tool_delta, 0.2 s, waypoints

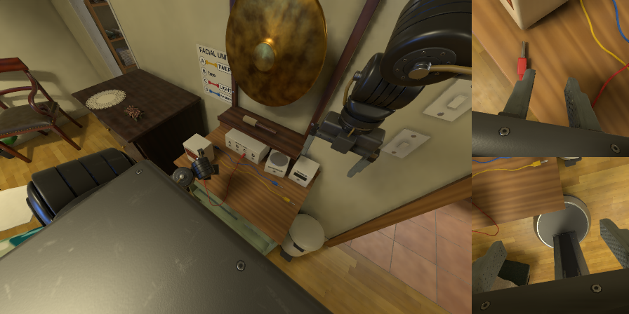R 242 331 252, 0 100 0, 79 0 -61, 110. L -137 693 455, -4 87 50, 100 0 8, 36. Base. Camera 797, 0 78 62, 100 0 0

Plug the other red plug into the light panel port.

L484472508507500488500 B500500500
